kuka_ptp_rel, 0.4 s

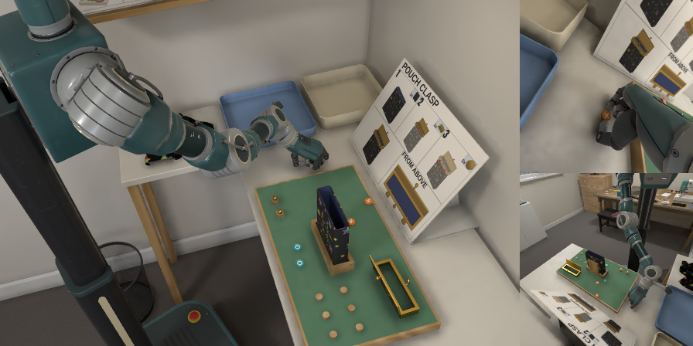R joints 35 -7 -51 36 163 61 -88, 589 10 -5, 0 0 -100, 81 -59 0, 12, tips 17 27 106, 18 66 107, 6 44 70, -10 40 62, -22 39 56. Torso joints 905. Base. Camera -58 -823 1066, 34 61 -72, 82 -57 -9

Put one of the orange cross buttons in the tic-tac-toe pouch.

PTP_REL {A1 0.18, A2 -0.36, A3 0.02, A4 -1.21, A5 -0.20, A6 -0.75, A7 0.33}
GRIP(14.1)
SET_thumb({thumb_x 0.0, thumb_y -1.1, thumb_z 0.7})
SET_index({index_x 0.4, index_y 2.1, index_z 0.8})
SET_middle({middle_x 0.0, middle_y 0.6, middle_z 0.7})
SET_ring({ring_x 0.2, ring_y 1.2, ring_z 0.7})
SET_little({little_x 0.1, little_y 0.2, little_z 0.9})
